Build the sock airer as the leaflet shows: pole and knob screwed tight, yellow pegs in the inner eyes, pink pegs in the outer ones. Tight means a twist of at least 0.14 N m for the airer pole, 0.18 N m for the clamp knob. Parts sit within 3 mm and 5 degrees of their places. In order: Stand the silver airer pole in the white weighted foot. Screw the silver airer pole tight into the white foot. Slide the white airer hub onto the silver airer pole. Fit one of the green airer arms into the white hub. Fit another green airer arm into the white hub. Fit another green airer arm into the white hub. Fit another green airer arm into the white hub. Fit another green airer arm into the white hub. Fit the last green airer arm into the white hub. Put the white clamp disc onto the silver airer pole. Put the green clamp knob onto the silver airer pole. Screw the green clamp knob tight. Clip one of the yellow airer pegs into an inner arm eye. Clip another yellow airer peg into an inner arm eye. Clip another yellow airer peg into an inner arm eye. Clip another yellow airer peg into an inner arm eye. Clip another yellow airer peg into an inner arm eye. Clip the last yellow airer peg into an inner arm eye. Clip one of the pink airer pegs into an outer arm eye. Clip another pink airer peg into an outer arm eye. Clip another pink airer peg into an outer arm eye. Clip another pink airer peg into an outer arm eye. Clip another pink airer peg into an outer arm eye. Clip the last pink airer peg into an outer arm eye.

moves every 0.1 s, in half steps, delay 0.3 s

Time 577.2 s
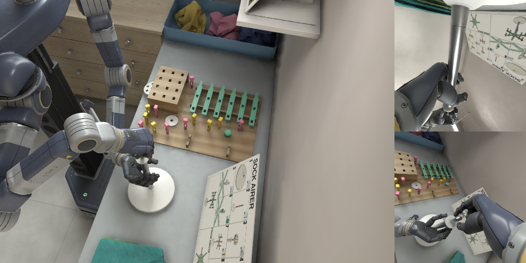C559 R462694350499600500590501543001t504535624i527556626m507545570r490541563l478540556e381678301 L469728350575434494495485599030t515475624i521431625m504431625r487431622l473428609e425732453

Rt512508498
hold
Rt512510497i498490496
Rt512511496i497489495
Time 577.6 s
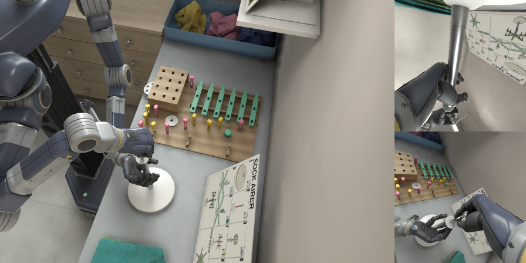C559 R462694350499600500590501543000t508539624i523552626m507545570r490541563l478540556e381678300 L469728350575434494495485599030t515475624i521431625m504431625r487431622l473428609e425732453

Rt512512495i497488494
Rt512513495
hold
Rt513515495
Rt508499501i498504501
